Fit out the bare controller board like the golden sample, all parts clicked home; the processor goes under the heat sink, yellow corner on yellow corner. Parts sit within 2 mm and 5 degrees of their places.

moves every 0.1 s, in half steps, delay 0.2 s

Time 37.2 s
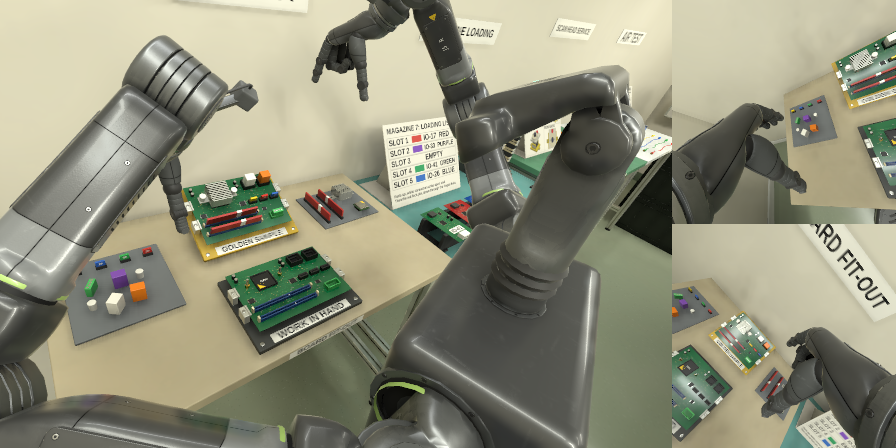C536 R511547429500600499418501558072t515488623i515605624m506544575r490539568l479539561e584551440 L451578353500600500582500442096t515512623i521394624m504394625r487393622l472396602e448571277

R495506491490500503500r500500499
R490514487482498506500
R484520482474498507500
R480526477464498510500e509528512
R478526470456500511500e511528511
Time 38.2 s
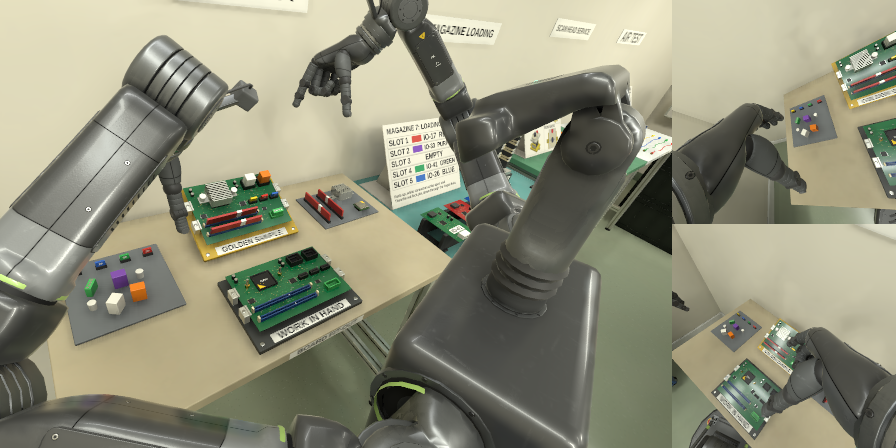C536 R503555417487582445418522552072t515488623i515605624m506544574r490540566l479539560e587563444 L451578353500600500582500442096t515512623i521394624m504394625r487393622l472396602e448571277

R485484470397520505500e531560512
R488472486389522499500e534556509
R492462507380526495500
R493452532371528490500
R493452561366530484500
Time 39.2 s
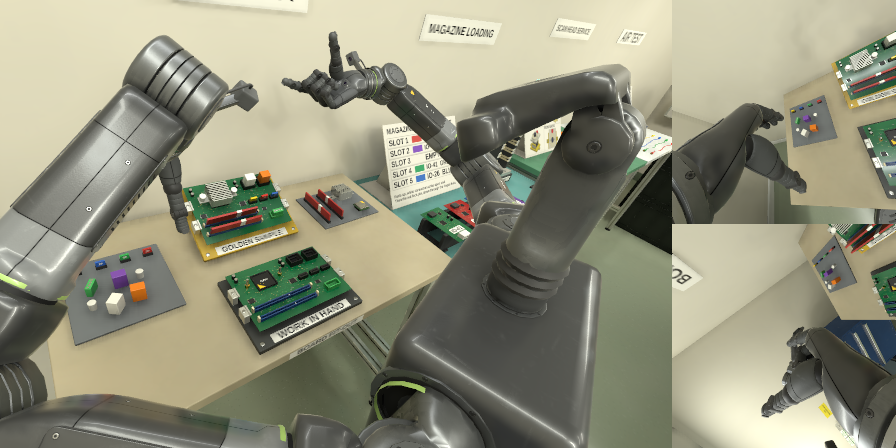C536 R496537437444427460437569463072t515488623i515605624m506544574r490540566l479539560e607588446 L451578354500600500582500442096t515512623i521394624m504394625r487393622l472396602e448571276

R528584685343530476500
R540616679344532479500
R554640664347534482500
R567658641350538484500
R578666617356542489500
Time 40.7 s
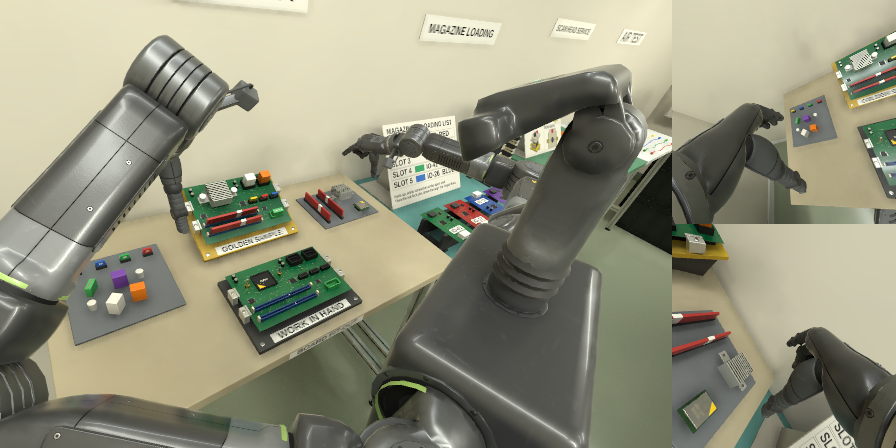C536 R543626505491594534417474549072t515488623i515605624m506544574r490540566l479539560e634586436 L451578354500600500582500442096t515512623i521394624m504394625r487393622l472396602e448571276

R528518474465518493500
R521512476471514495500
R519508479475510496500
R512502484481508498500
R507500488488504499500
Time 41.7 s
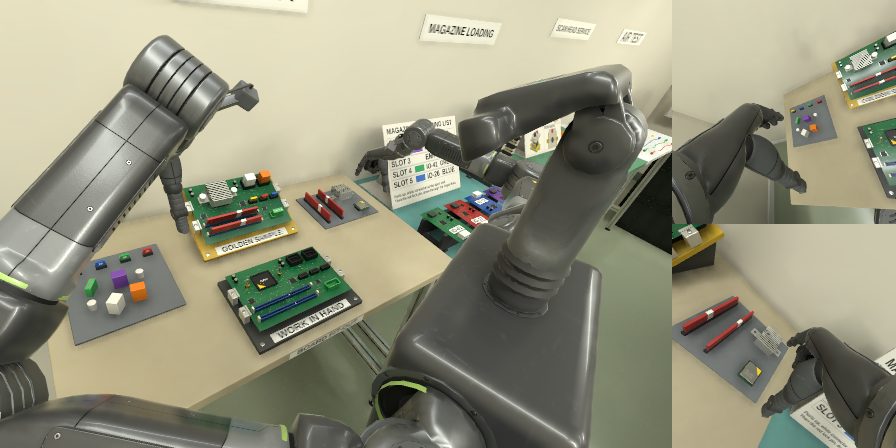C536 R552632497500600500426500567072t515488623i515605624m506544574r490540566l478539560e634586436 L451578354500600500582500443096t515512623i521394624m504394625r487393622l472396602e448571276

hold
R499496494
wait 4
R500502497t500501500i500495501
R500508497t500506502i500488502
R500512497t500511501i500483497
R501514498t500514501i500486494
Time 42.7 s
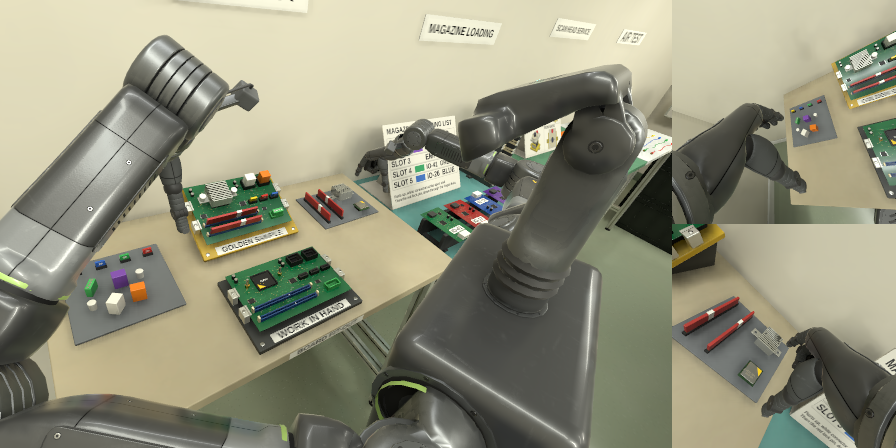C536 R551633497500600500426500567067t515489623i515600625m506544574r490540566l479539560e634586436 L451578354500600500582500442096t515512623i521394624m504394625r487393622l472396602e448571276

R501516498t500512498i500488487
R501518498t500509493i501489485
R500518497t500510487i501491489
R500518497t501510485i501497495
R500516497502500501500t501510489i500502500
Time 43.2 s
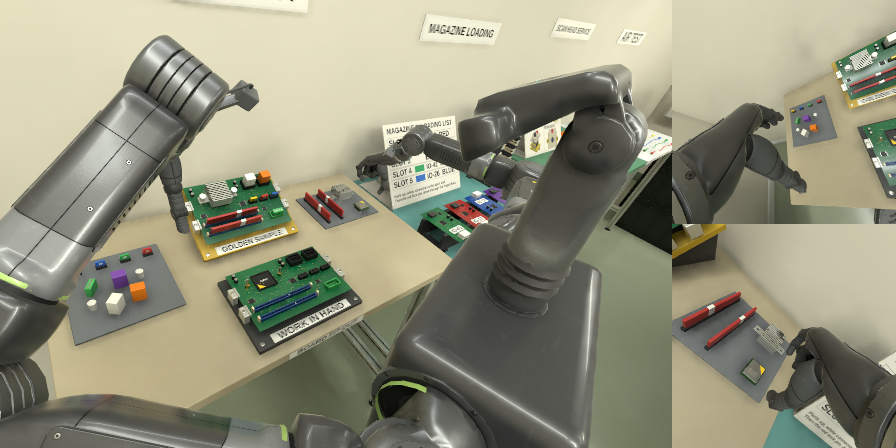C536 R552638497500600500426501567037t516508618i516577608m506544574r490540566l478539560e634587436 L452578354500600500582500442096t515512623i521394624m504394625r487393622l472396602e448571276

R500514497t500508498i501493498m500500499r500501499l500500499
R500514497t499500498i500499500m500499500r500501500l501500500
R501514498t499500499i500498499
R501514498t500508496i501493498m500500498r500500498l500500499
R501510498t500500498i499501500m500501500r500499500l500500501
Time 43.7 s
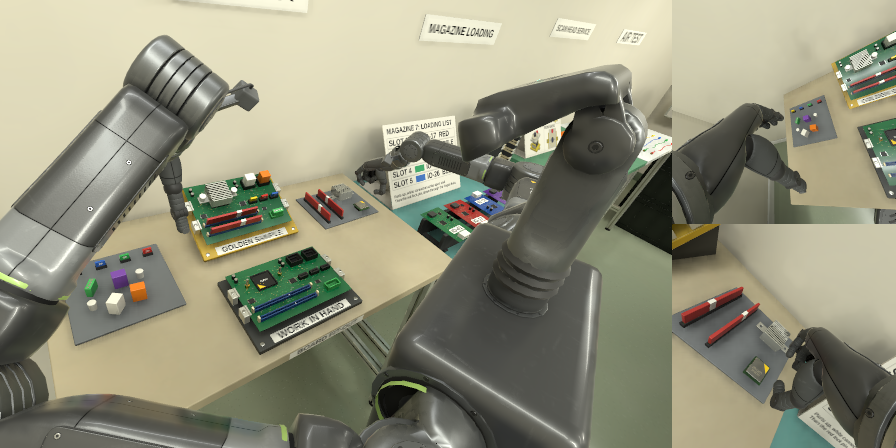C536 R552642497500600500426500567026t516517608i517574607m506543574r490541566l479539559e634587436 L452578354500600500582500442096t515512623i521394624m504394625r487393622l472396602e448571276

R500508497t501502499i500499500l500500501
R500508497t500496500i499506501m500500501r500500501l500500501
R500508497
R500508497
hold
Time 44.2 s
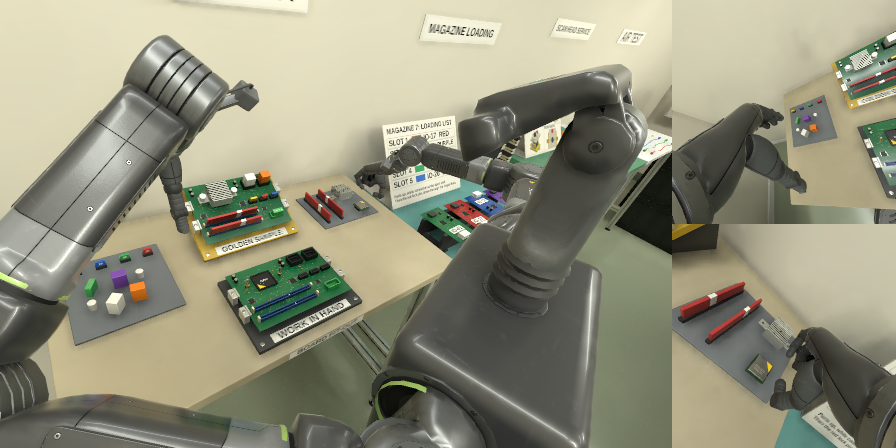C536 R552645497500600500426500567025t516519606i516575607m506544574r490540566l478539560e634587436 L451578354500600500582500442096t515512623i521394624m504394625r487393622l472396602e448571276

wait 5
R500496500
hold
hold
R500496497
hold
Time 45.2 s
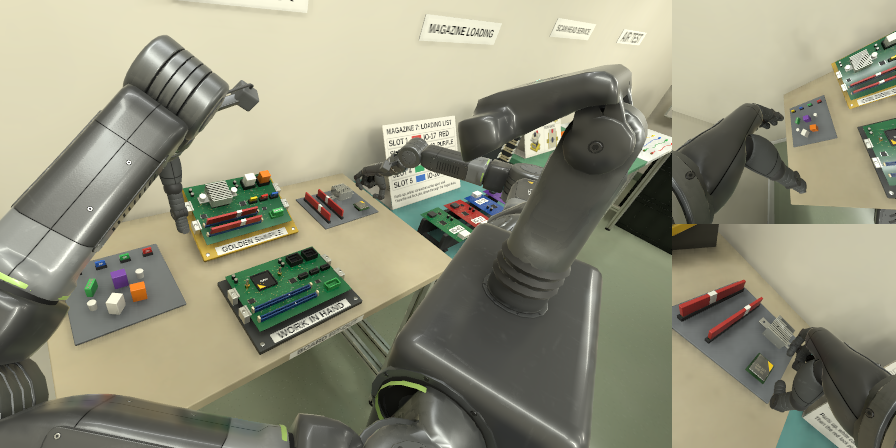C536 R552646497500600500426500567026t516518606i516576607m506544574r490540566l478539560e634588436 L451578354500600500582500442096t515512623i521394624m504394625r487393622l472396602e448571276

R498498496500502500500
R491508485500514500500
R481518475500524500500
R479528471500526500500e493522502
R482532478500520500500
R491532485500512500500
R495524493
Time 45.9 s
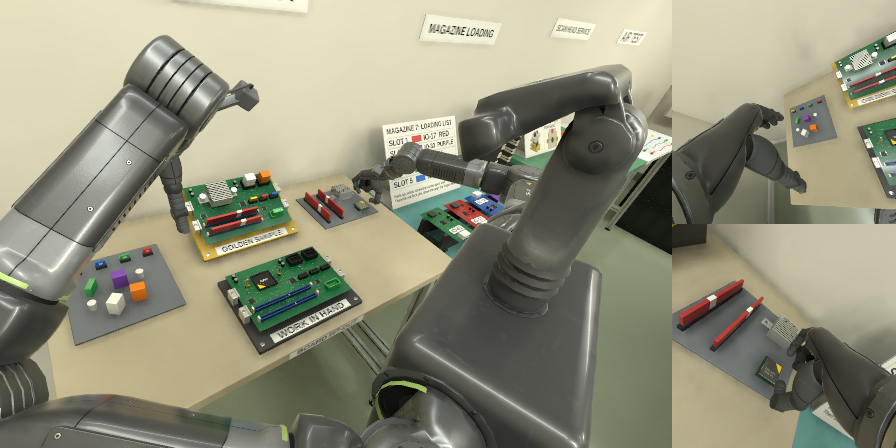C536 R548650493500600500436500577026t516518606i516576607m506544574r490540566l478539560e633591437 L451578353500600500582500443096t515512623i521394624m504394625r487393622l472396602e448571276

hold
R500504497
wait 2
Rt501505500i501496501
hold
Ri501495500
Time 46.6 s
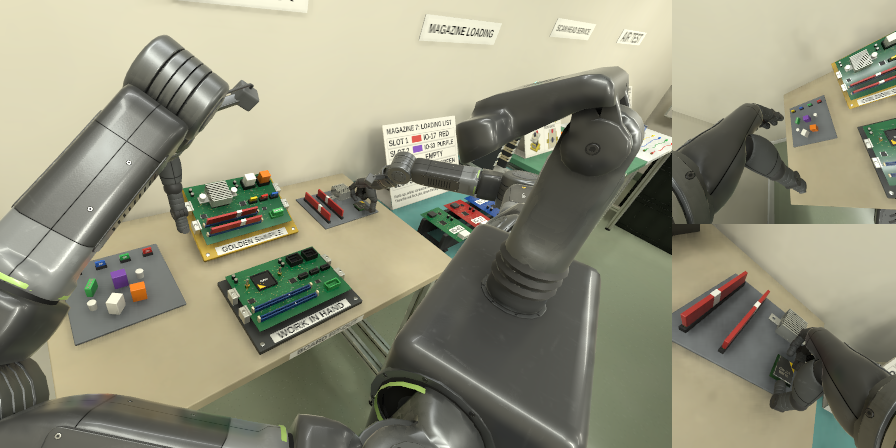C536 R547655492500600500439500579026t516518606i516576607m506544574r490540566l478539560e632593437 L451578354500600500582500442096t515512623i521394624m504394625r487393622l472396602e448571277

Ri500495500
Ri500495500
Rt500499500i500495500
Rt499496500i500498500
R501498498t500502499i500498499l501500499
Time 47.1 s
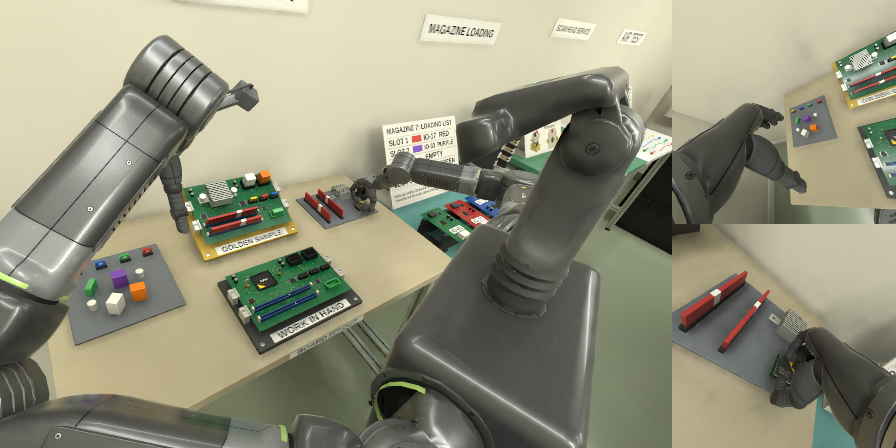C536 R548655492500600500439500579018t517523606i517568608m506544574r490540566l478539560e632593437 L451578354500600500582500442096t515512623i521394624m504394625r487393622l472396602e448571277

Rt500504499i500497498m500500498r500501498l501500498
Rt501506499i501496498m500500497r500500497l501500497
Rt500505499i501494498m500500497
Rt500506498m500500497r500500497l500500497
Ri501493497m500500497r500500497
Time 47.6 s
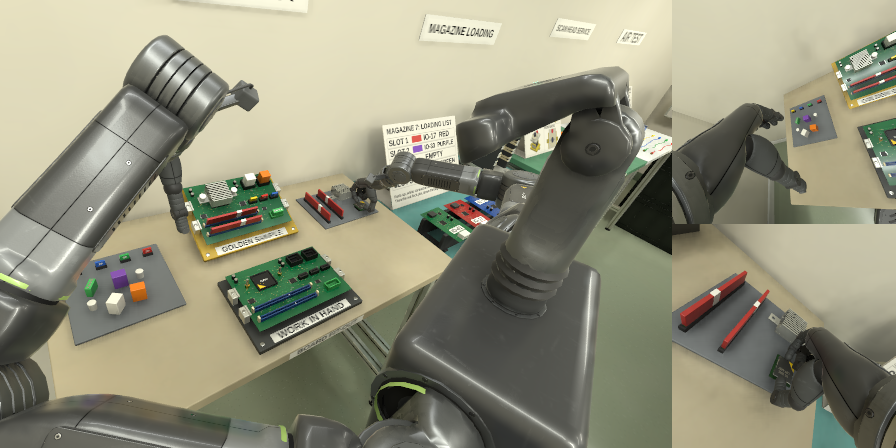C536 R548655492500600500439500579017t517523607i517568608m506544572r490540564l479539558e632593437 L452578353500600500582500443096t515512623i521394624m504394625r487393622l472396602e448571277

Rt500507498i501492497m500500497l501501498
Rm500500497r500500497l501501498
hold
Rm500500497r500501497l500500498
R498496499
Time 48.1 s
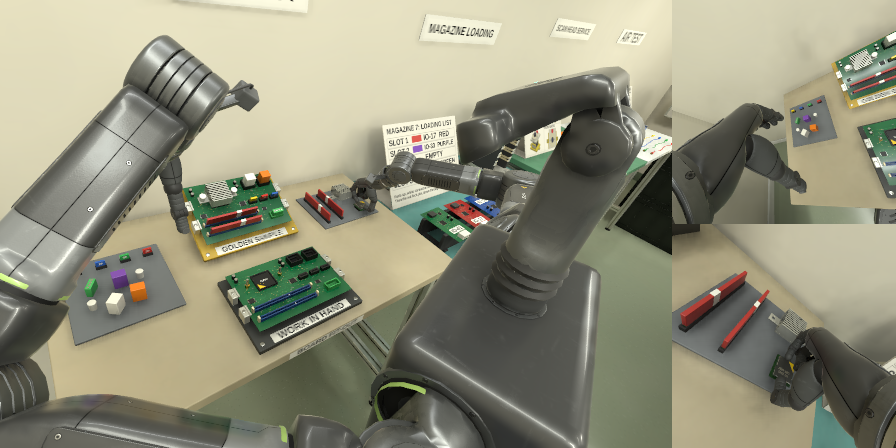C536 R548655492500600500439500579017t517523607i517568608m506544567r490540560l479540554e632593437 L452578353500600500582500442096t515512623i521394624m504394625r487393622l472396602e448571277

R500478497t500507497m500500497l500501498
R498456496500498500500
R496430489500488500500m500501498r499501499l500501499
R487418475500476500500
R471420449500456500500
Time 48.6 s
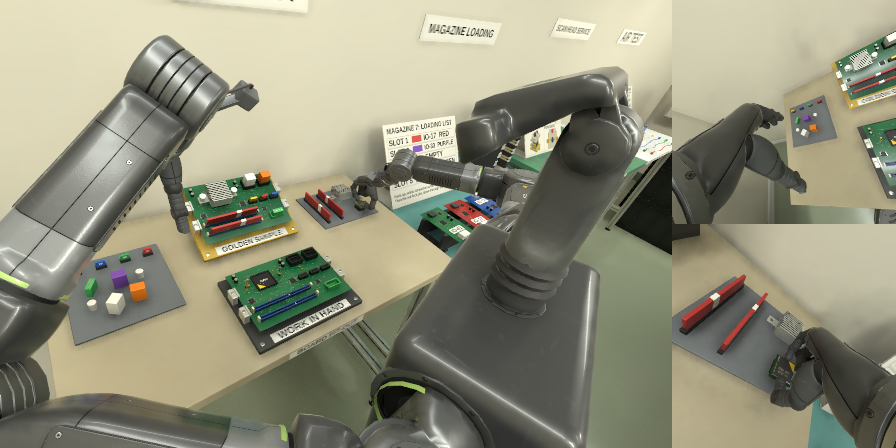C536 R548650492500600500438500579017t517524607i517568608m506544563r490541557l479541552e633590437 L452578354500600500582500442096t515512623i521394624m504394625r487393622l472396602e448571277

R454434426499440502500r500501499l500501499
R445456411499428502500
R443472410499424502500
R444488413497424500500
R446492417497422500500
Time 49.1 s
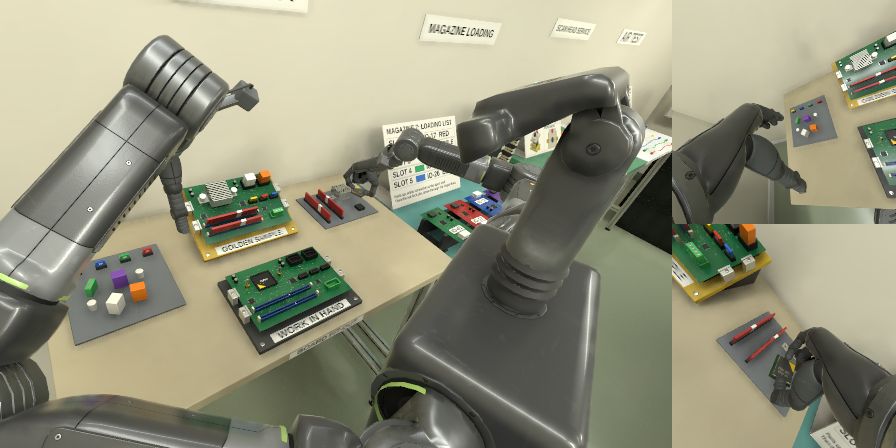C536 R539635477500600500411500545017t517524607i517568608m506545563r490542556l478542551e632590437 L451578353500600500582500443096t515512623i521394624m504394625r487393622l472396602e448571277

R450498421497424500500
R452496425497424500500
R454498423497424500500
R454498426498424499500
R456498427498424499500
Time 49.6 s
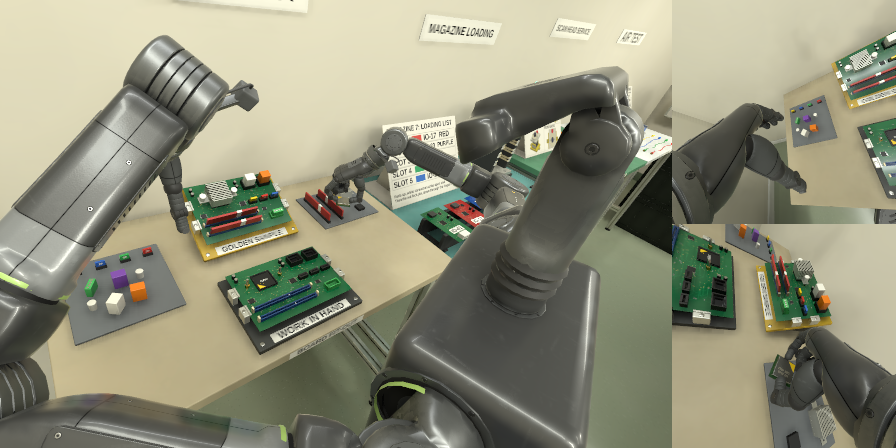C536 R526633457500600498402500481017t517524607i517568608m506545563r490542556l478542551e618602441 L451578354500600500582500442096t515512623i521394624m504394625r487393622l472396602e448571277

R454496429498424499500
R456498427498424499500
R456498427498424499500e399516502 L501498496
R456498427498426499500
R454496426500424500500
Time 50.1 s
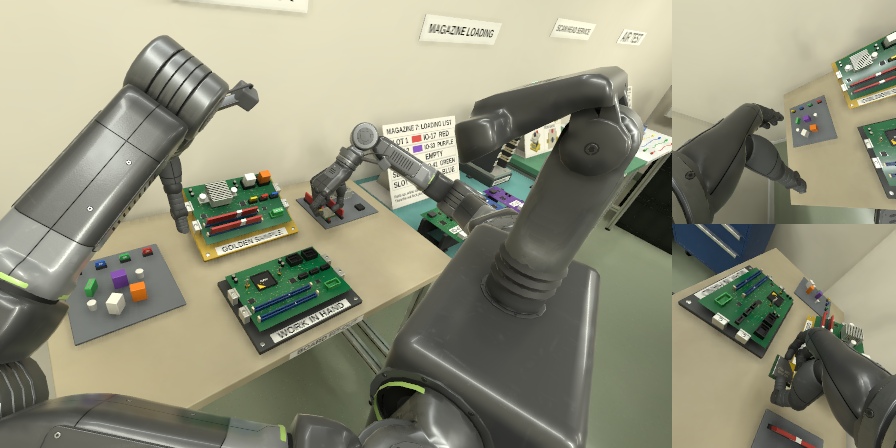C536 R515634440503600497433500426017t517524607i517568608m506545563r490542556l478542551e595610443 L451578354500600500582500442096t515512623i521394624m504394625r487393622l472396602e448571277

R454496423500424500500e392494489
R452496422501424498500e396472490
R452496419500426497500e399454489
R450498415500424497500e395446481
R446502410500426497500e391444471
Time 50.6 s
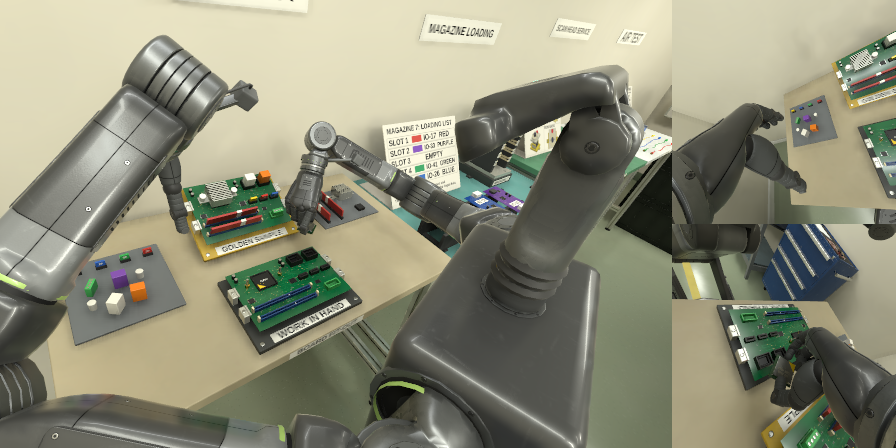C536 R504634422505600500491500400017t517524607i517568608m506545563r490542556l478542551e570607441 L451578353500600500582500443096t515512623i521394624m504394625r487393622l472396602e448571276

R443506407500430500500e390444459
R448514411500438500500e397450453
R453520420500446500500e411460448
R464532439500464500500e433476455
R475540457500478500500e454490464
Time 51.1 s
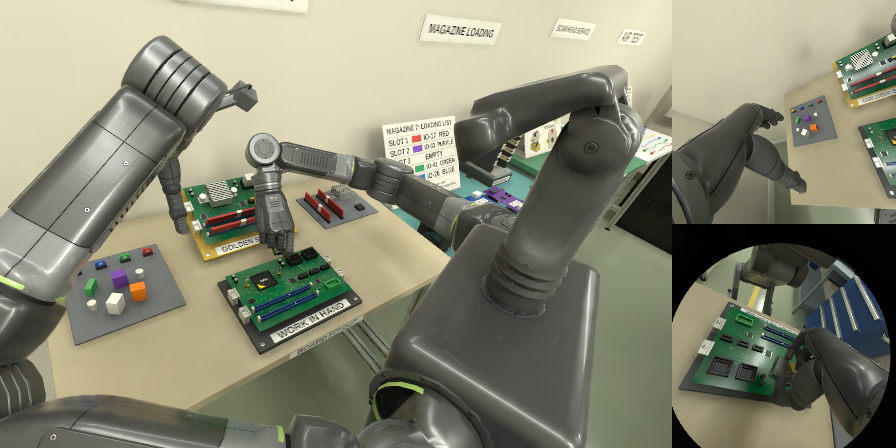C536 R490636400506600503549500413017t517524607i517568608m506545563r490542556l478542551e545594431 L451578353500600500582500443096t515512623i521394624m504394625r487393622l472396602e448571276

R489542479500490500500e478504480
R498536493
R503528500
R502514501500500503500
R503506500
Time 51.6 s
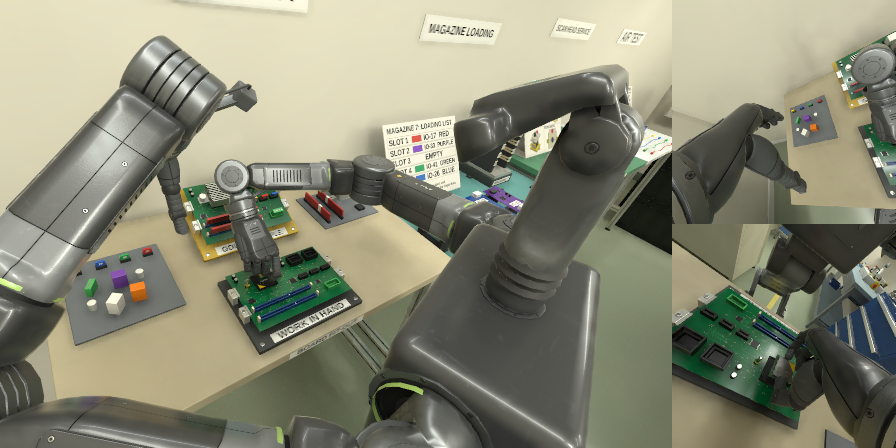C536 R486645393506600504561499421017t517524607i517568608m506545563r490542556l478542551e538595426 L451578353501600500582500442096t515512623i521394624m504394625r487393622l472396602e448571276

hold
hold
Rt499507496r500501500
hold
hold
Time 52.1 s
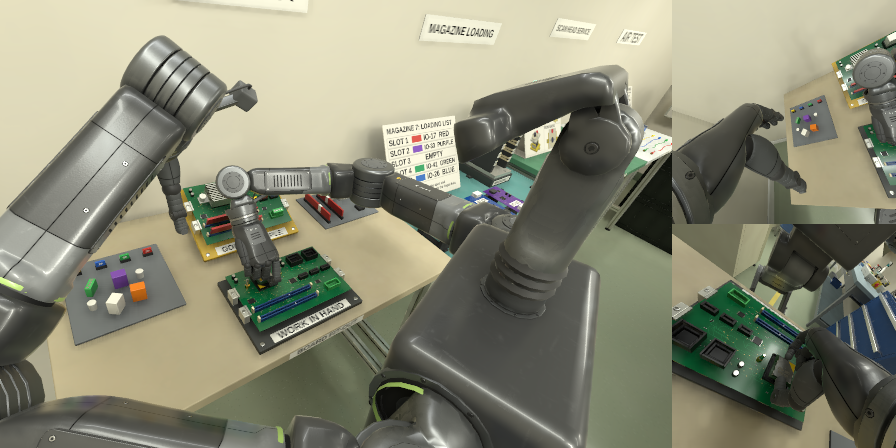C536 R486647393505600504561500421017t517524607i517568608m506545563r490543556l478542551e539595426 L451578353500600500582500442096t515512623i521394624m504394625r487393622l472396602e448571276

hold
hold
R504500501
hold
hold
hold
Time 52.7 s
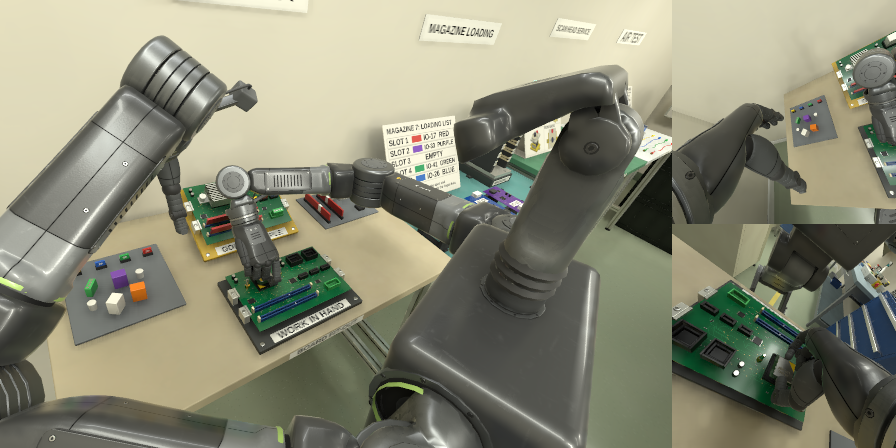C536 R486647393505600504561500421017t516524607i517568608m506545563r490543556l478542551e539595426 L451578353501600500582500443096t515512623i521394624m504394625r487393622l472396602e448571276

hold
R503498500496500505500
R504500501493502509500
R504502501493502509500
R502506501
R500508500
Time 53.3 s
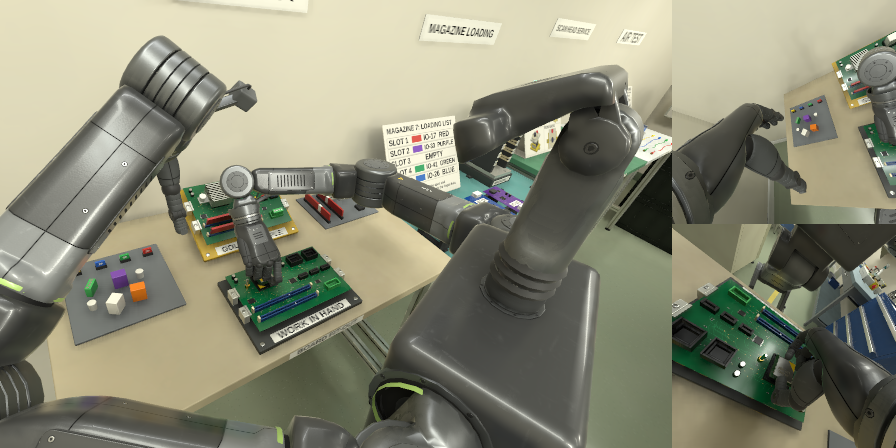C536 R486648393501600500560500420017t516524607i517568608m506545563r490543556l478542551e541596428 L451578353501600500582500442096t515512623i521394624m504394625r487393622l472396602e448571276

R501510498
R501510498
R503508500
R503506500
hold
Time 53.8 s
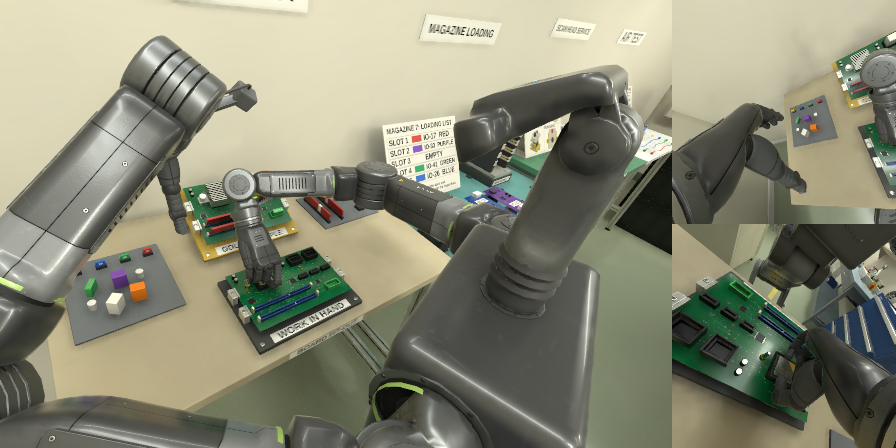C536 R486650393500600500561500420017t516524607i517569608m506545563r490543556l478542551e541598428 L451578353501600500582500443096t515512623i521394624m504394625r487393622l472396602e448571276

R503498500
hold
hold
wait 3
Rt499504498i501494498
Rt500501500i500499500
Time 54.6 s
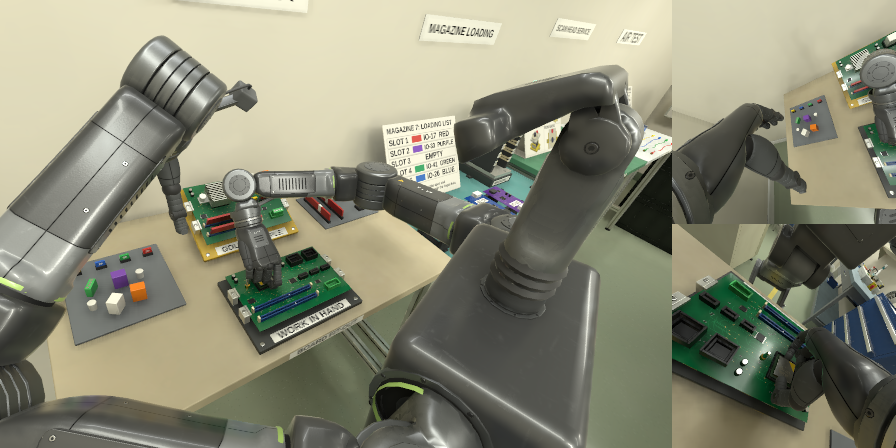C536 R486650393500600500560500420017t516524607i517569608m506545563r490543556l478542551e541598428 L451578353501600500582500442096t515512623i521394624m504394625r487393622l472396602e448571276

Rt500499500i500501500
Rt500498500i500502500
Rt500497500i500503500
Rt500496500i500504500m500500501r500499501l500499501
Ri499504500m500499505r500498503l500498504
Rm500499506r500499503l500499503
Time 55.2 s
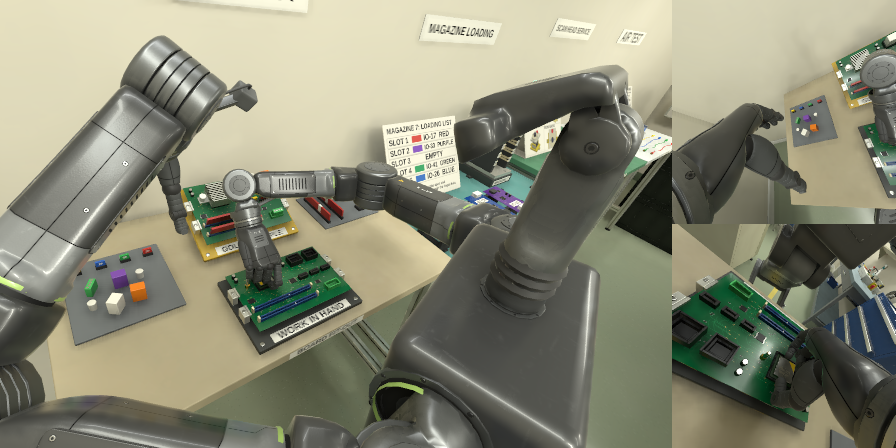C536 R486650393500600500560500420022t516521607i517572608m506545563r490543556l478542551e542598428 L451578353500600500582500442096t515512623i521394624m504394625r487393622l472396602e448571276

Rm500500506r500499506l501498505
Rm500500506r500499505l501500503
Rm500500505r500500504l500500503
Rm500500504r500500502l500500502
Rm500500502r500500502
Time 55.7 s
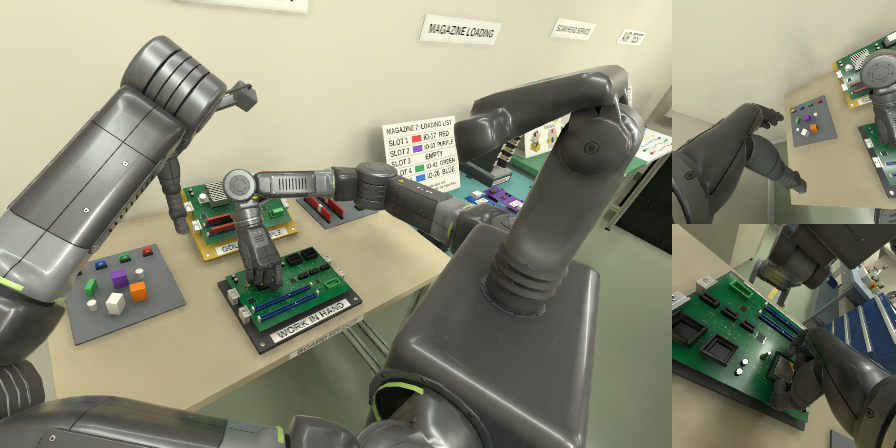C536 R486650393500600500560500420024t516519607i516574608m506544572r490541563l478540557e542598428 L451578353500600500582500442096t515512623i521394624m504394625r487393622l472396602e448571276

Rl500500501
R503490500r500500502l501500501
R503474500r500499501
R502454501
R502438501l500499501
R503432500
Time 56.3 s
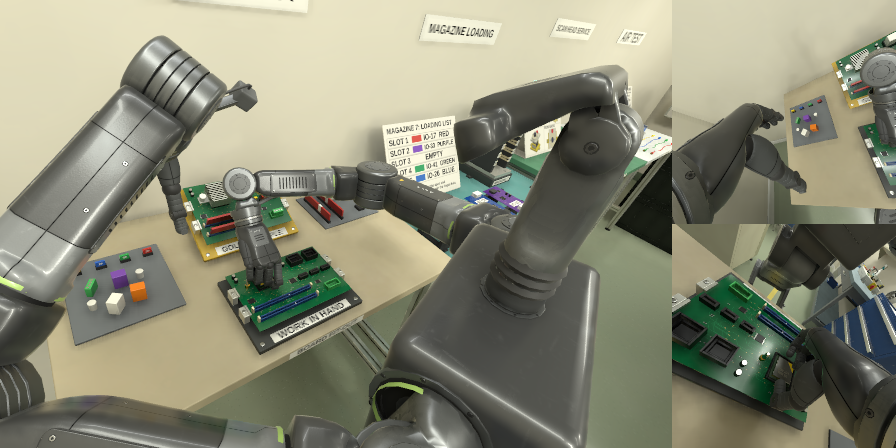C536 R486647393500600500561500420024t516519607i516574608m506544574r490540566l479540559e542596428 L451578353501600500582500442096t515512623i521394624m504394625r487393622l472396602e448571276

R503438500
R501450498
R501472498
hold
R503498500
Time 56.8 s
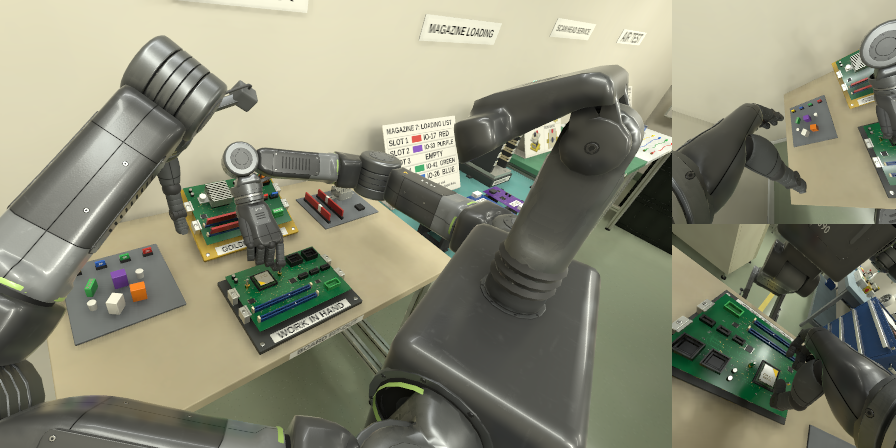C536 R486634393500600500561500420024t516519607i516574608m506544574r490540566l479539559e541591429 L451578353500600500582500442096t515512623i521394624m504394625r487393622l472396602e448571276

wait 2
Rt500499502i500502503m500500502
Rt501494510i501510512m499502516
Rt502483516i501521516m499516537
Rt500474514i505526512m500548547
Rt499475507i506519504m501558534
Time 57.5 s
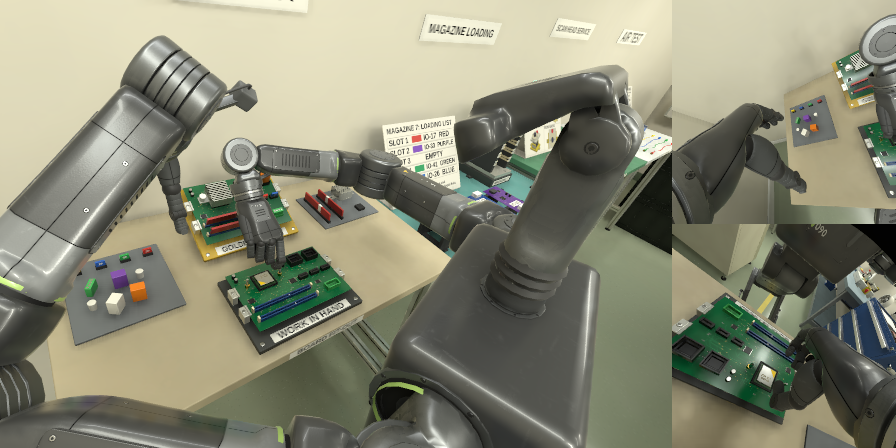C536 R486633393500600500560500420037t517513616i516586620m505545591r490540566l479539559e541591429 L451578353501600500582500442096t515512623i521394624m504394625r487393622l472396602e448571276

Ri504507501m501542514
Rt498494499i503503500m501523501
Ri502502500
Rt499499500
hold
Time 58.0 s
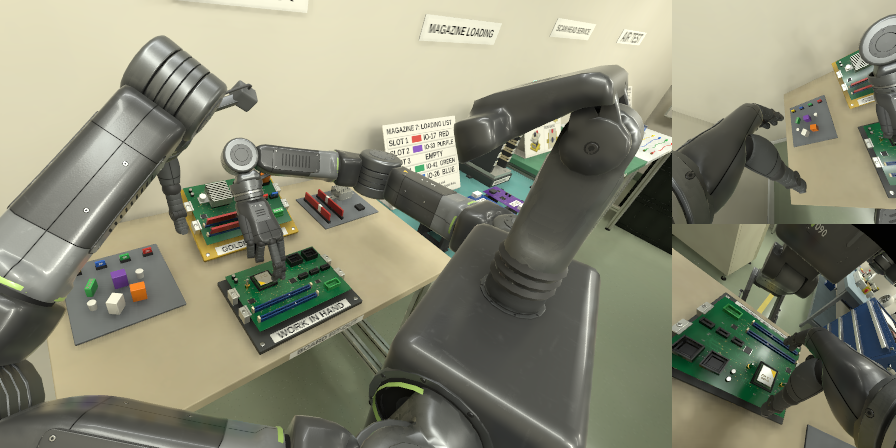C536 R486633393500600500560500420096t515489623i523605625m506605625r490540566l479539559e541591429 L451578353500600500582500442096t515512623i521394624m504394625r487393622l472396602e448571276

R504494508500502500500t500509501i500496501m500495500e505492504
R512488527500508500500t500512501i500490501m500490500e519490515
R523482551500518500500t500514501i500486501m500488500e538488530
R535484576500534500500t500510501i500488500m500488500e561494542
R541488593500550500500i500490500m500489500e580498550
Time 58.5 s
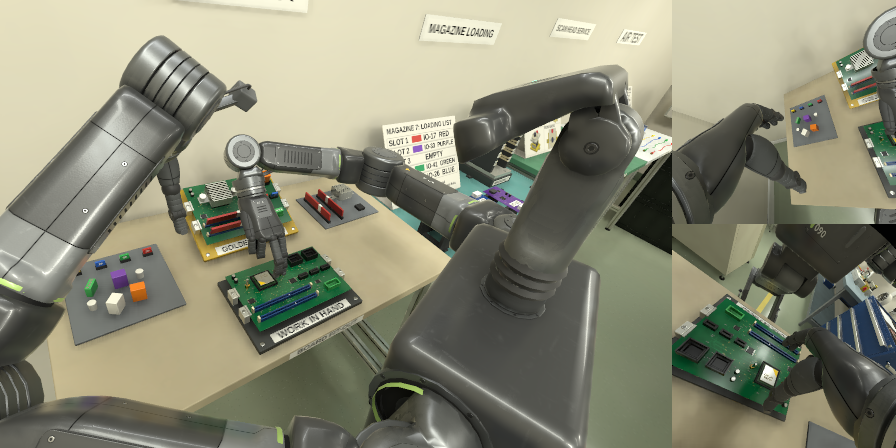C536 R488632398500600500556500417083t515498624i523596626m506597625r490540566l479539559e545589432 L451578353501600500582500442096t515512623i521394624m504394625r487393622l472396602e448571276

R545494604500564500500i500496500m500495500e595500551
R545498604500572500500t500501498i500497500m500496500e605502547
R544496600500576500500t500496500e604500539
R541498593500576500500t500502500i500495500m500495500r500501499l500500499e601500531
R538498588500574500500i500499500m500499500r500501500l501500500
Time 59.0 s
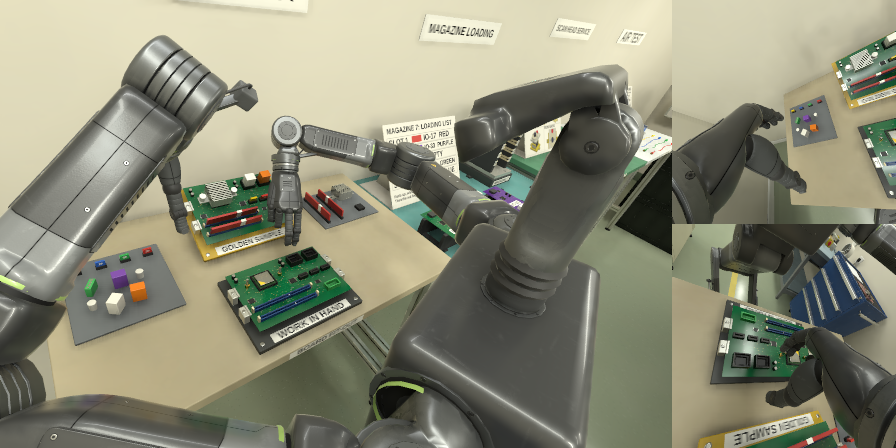C536 R498630422500600500506500400067t515504625i523587625m506587625r490540566l479539559e568589443 L451578353501600500582500442096t515512623i521394624m504394625r487393622l472396602e448571276

R537498585500576500500t500501499
R536496581502574501500t500502499r500500501l500500501
R535496578502576501500t500499500i501500500m500499500
R534498577502576501500t500506500i500497500m500497500r500500499l500500499
R534498577500576500500t500502500i500501500m500501500r500499500l501500500e575490498
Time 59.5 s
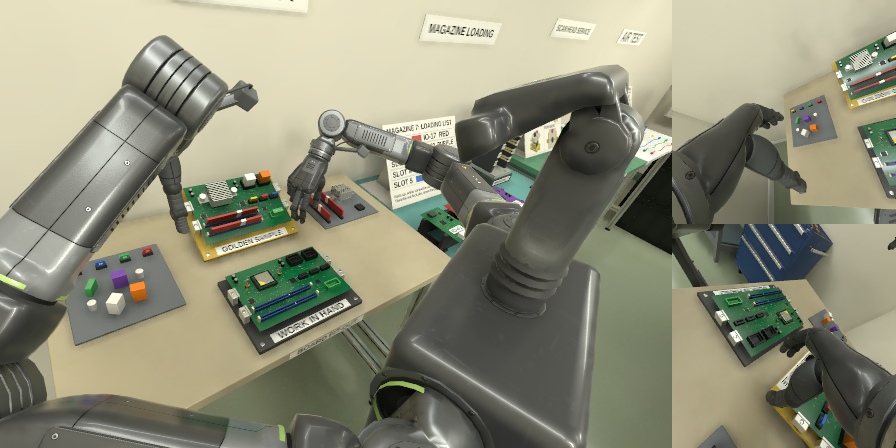C536 R506630443500600500445500416064t515506624i524585625m506585625r490540566l479539560e590589447 L451578353500600500582500442096t515512623i521394624m504394625r487393622l472396602e448571276

R534498577500574500500i500501500e566486496
R532496576500574500500m500502500r500500501l500500501
R532498576503574500500
R534496577503576500500
R535498578502576501500
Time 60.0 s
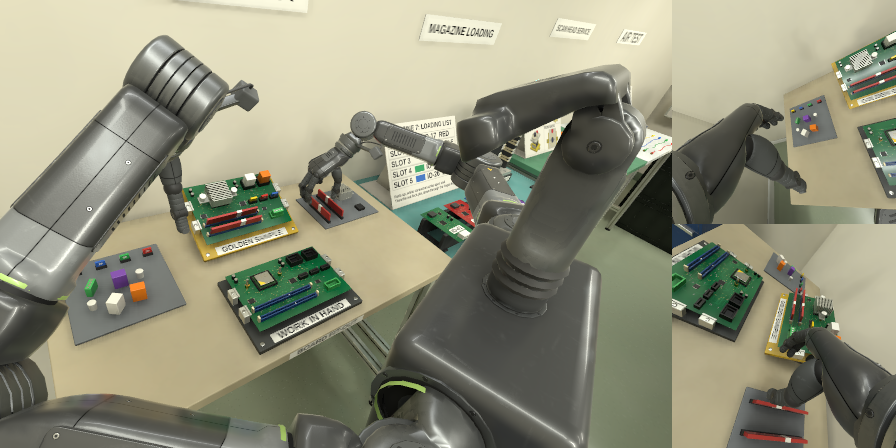C536 R514630463500600499406500466062t515508624i524585626m506586625r490540566l479539560e607587446 L451578353500600500582500442096t515512623i521394624m504394625r487393622l472396602e448571276

R536498581502576501500
R536498584500576500500
R536496587501574498500
R538498594501574498500
R539504596503572500500
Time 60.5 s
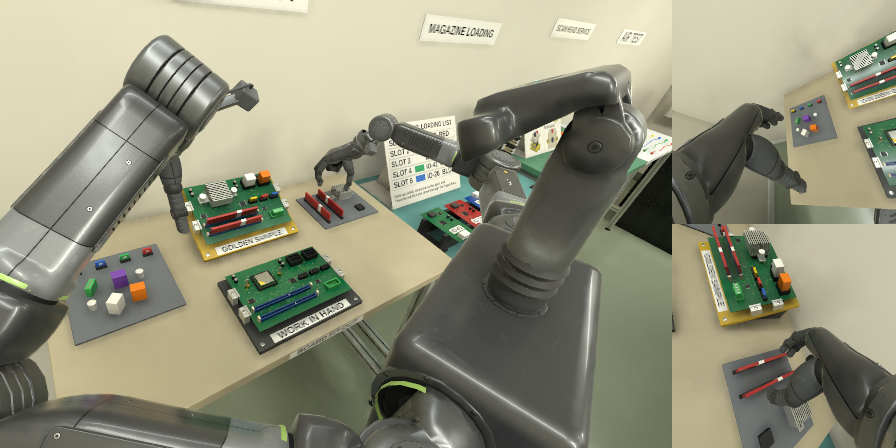C536 R523630484500600499404501529063t515508624i524585626m506586625r490540567l479539560e616586444 L451578354500600500582500443096t515512623i521394624m504394625r487393622l472396602e448571276

R538512594502566501500e493494502
R536522584503556500500
R528530568501544498500
R520538546501532498500
R512540527500520500500
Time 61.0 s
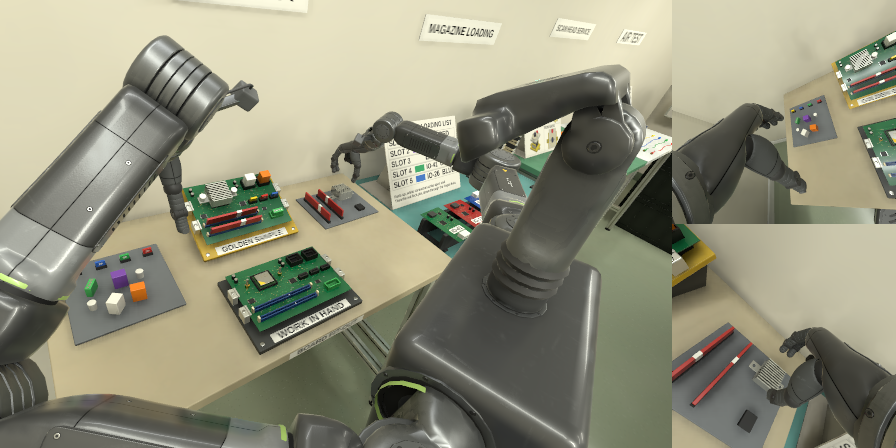C536 R532635506500600500431500573063t515508624i524585626m506586625r490540567l479539560e614585445 L451578354500600500582500442096t515512623i521394624m504394625r487393622l472396602e448571276

R507532511503510500500
R503518502
R501504498
R500498497500500500500
hold
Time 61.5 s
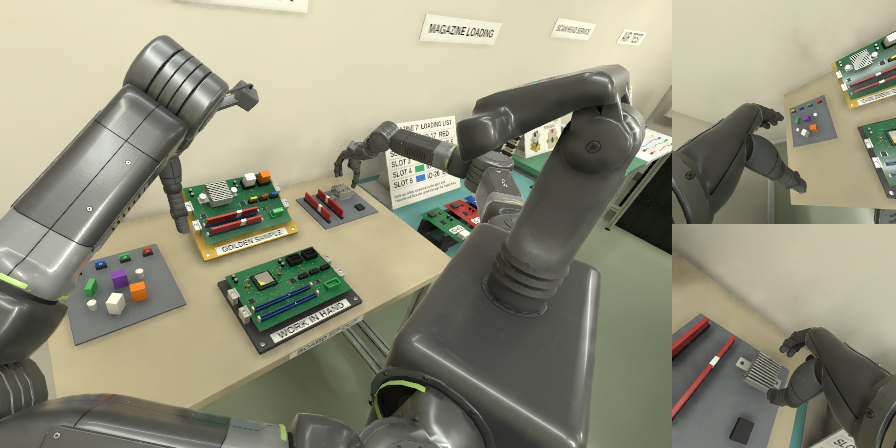C536 R533642510500600500439500579063t515508624i524585626m506586625r490540567l479539560e612587445 L451578353500600500582500442096t515512623i521394624m504394625r487393622l472396602e448571276

R500498497
R496508492
R490520487
R488530486
R490534490
R496532492
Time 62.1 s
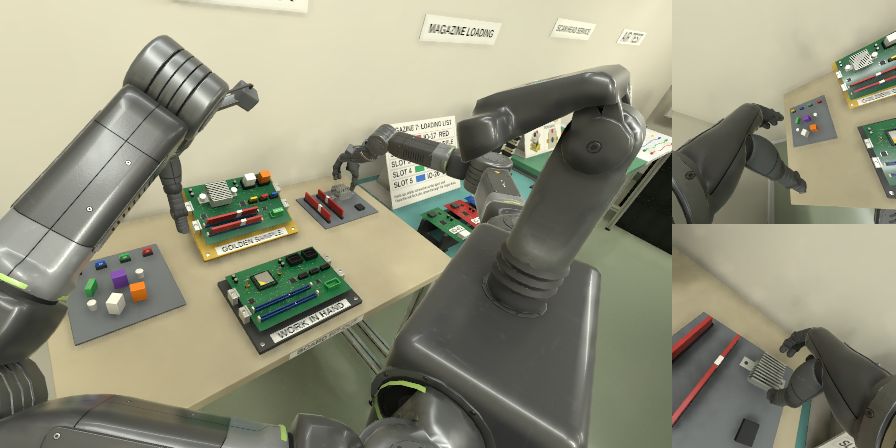C536 R532645509500600500439500579063t515508624i524585626m506586625r490540567l479539560e611588445 L451578353500600500582500443096t515512623i521394624m504394625r487393622l472396602e448571276

R499524494
R501512496
hold
hold
hold
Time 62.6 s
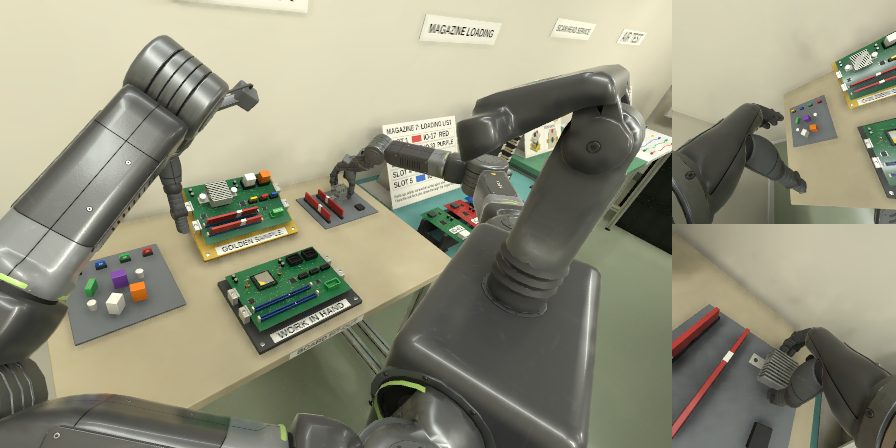C536 R531651508500600500439500579063t515508624i524585626m506586625r490540567l479539560e611590445 L451578353500600500582500442096t515512623i521394624m504394625r487393622l472396602e448571276

hold
hold
R498494496
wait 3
Rt500505500i500496500m500495500
Ri500495500
Rt500505500m500495500
Rt500505500i500495500m500495500
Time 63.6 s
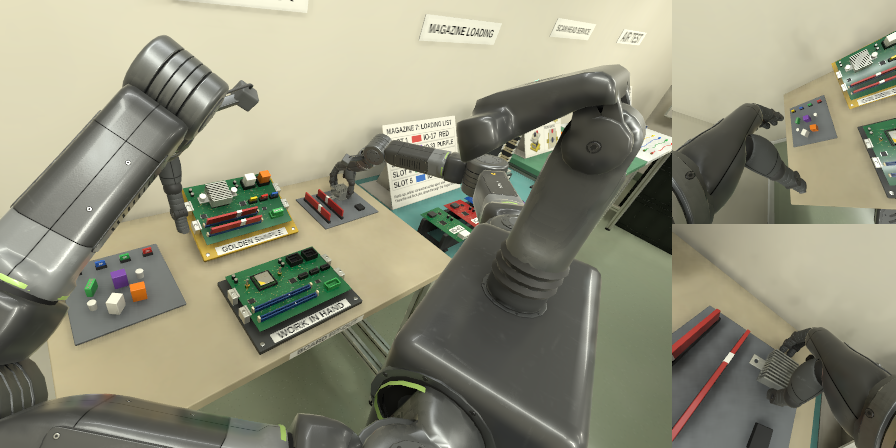C536 R531651508500600500439500579059t515510624i524584626m506584625r490540567l479539560e611590445 L451578353500600500582500443096t515512623i521394624m504394625r487393622l472396602e448571276

Ri500495500m500495500
Rt500499500i500495500m500495500
Rt500501500i500499500m500499500
Rt500510499i499496499m500496499r500500498l500500498
Rt501520497i499493499m500493498r500500497l501500497
Rt502524496i499490498m500491497
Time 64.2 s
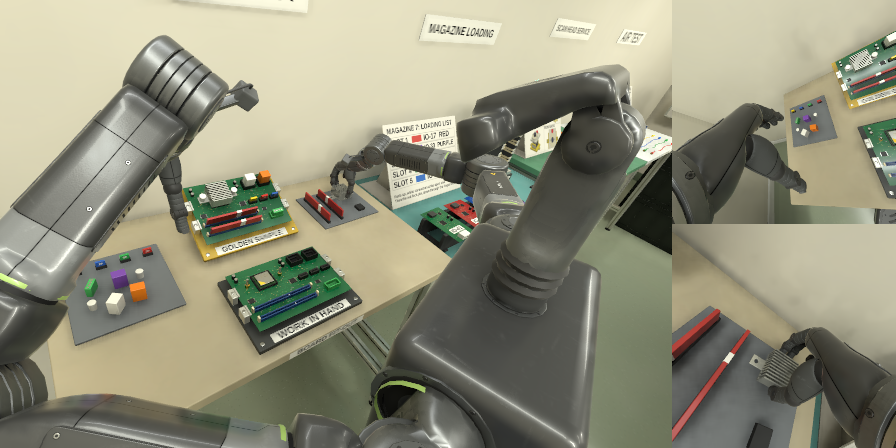C536 R531651508500600500439500579049t515513624i524577625m506577625r490540566l479539560e611590445 L451578354500600500582500443096t515512623i521394624m504394625r487393622l472396602e448571276

Rt502522496m500490497r500500497l501501497
Rt501523496i499488498m500488497r500500497
Rl500500497
R500496497r500500497l500500498
Rl500500498
Rm499489497r500500497l500501498
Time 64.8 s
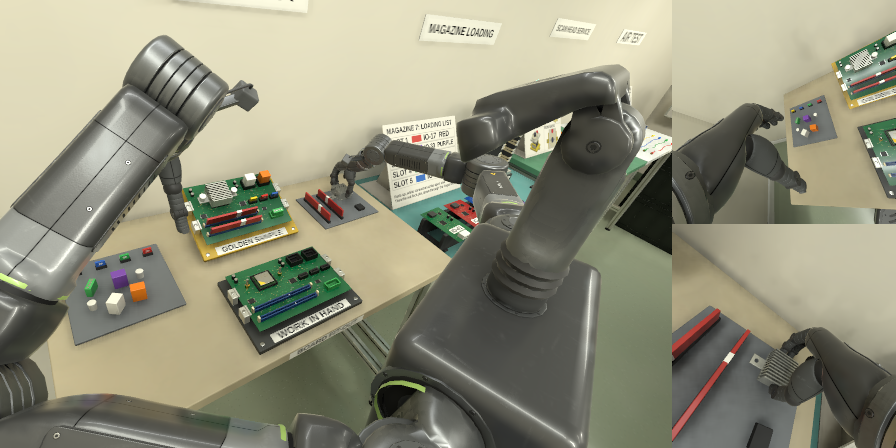C536 R531651508500600500439500579046t515515624i524577625m507577625r491540560l479539554e611590445 L451578353500600500582500442096t515512623i521394624m504394625r487393622l472396602e448571276

R500480497
R500460497
R498432493t502523496r499501498l500501498
R497418485
R485412458
R471418427r500502499l500501500e508478499
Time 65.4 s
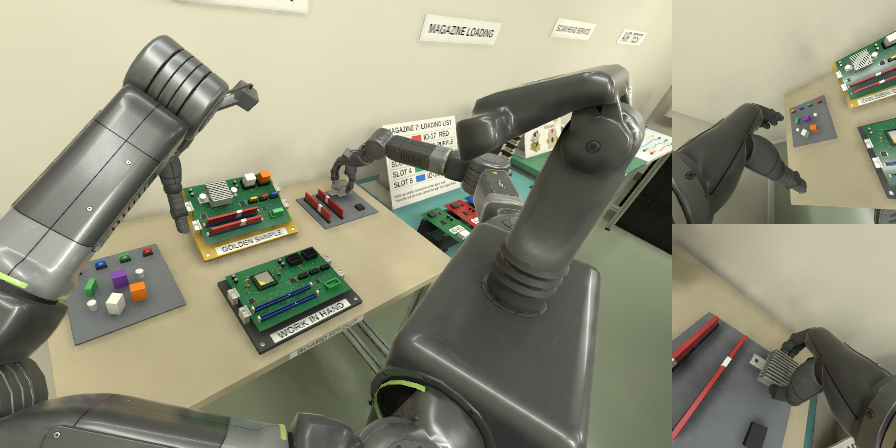C536 R530643507500600500439500579046t515515624i524577625m506577625r490541557l479541552e612587445 L451578354500600500582500442096t515512623i521394624m504394625r487393622l472396602e448571276

R457440395e506478499
R452460376
R450482367
R448490365
R447498367
